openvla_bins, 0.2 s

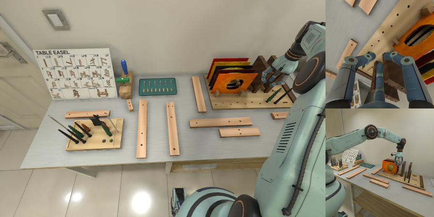R 561 -142 734, 0 55 84, -22 -82 53, 23, tips 0 -20 147, 17 10 147, -17 10 146. Base. Camera 741, 0 -55 -84

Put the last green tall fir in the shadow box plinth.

128 128 128 128 128 128 43 128 128 128 128 128 128 128 128 128 130 113 128
